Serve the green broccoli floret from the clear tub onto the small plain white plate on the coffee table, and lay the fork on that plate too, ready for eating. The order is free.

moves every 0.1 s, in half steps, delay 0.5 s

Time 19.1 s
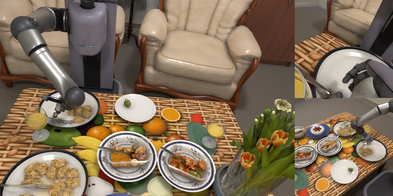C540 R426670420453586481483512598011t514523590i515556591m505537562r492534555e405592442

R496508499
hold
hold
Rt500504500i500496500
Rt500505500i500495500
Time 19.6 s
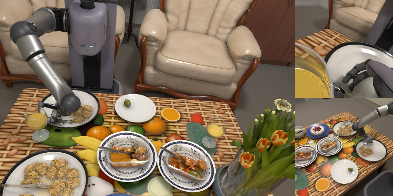C540 R422677419453586481483512598011t514523590i515556591m505537562r492534555e404597441

hold
Rt500503500i500495500
Ri501495500
Ri501495500
Rt500502500i501495500
Rt500503500i500495500
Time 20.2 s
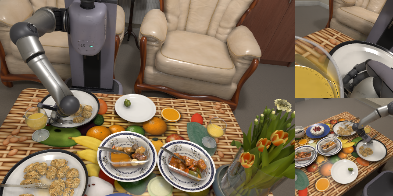C540 R422678418453586481483513598006t514526590i515552592m505537562r492534555e403597441

Rt500500499i500499499
Rt500503498i500497498m500500499r500500499
Rt501505497i501495496m500500497r500500497
hold
Rt501506498i501495497m500500497
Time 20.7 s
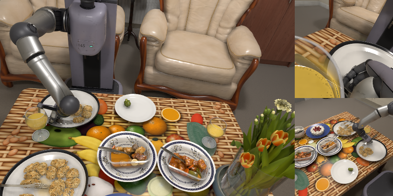C540 R422678418453586481483512598001t515528591i516546592m505537562r492534555e403597441

Rt500504499i500497499m500500497r500500498
Rr500500498
Rm500500497
hold
Rr500501499
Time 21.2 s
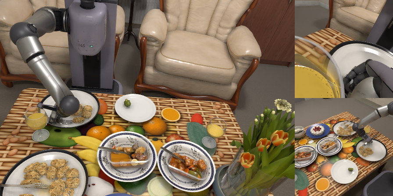C540 R422678418453586481483512598000t515529590i516545591m505537560r492534553e403597441

hold
hold
R502492501
R505480503
R509464503
R512452505t501505498i501496498
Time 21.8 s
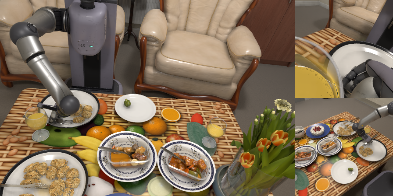C540 R422678418453586481483512598000t515529590i516545591m505537555r492535550e403597441

R514444506t501506497i501494497m500501499r500501499
R514444506
R510456505
Rt501507497m500500498r500501498
hold
hold
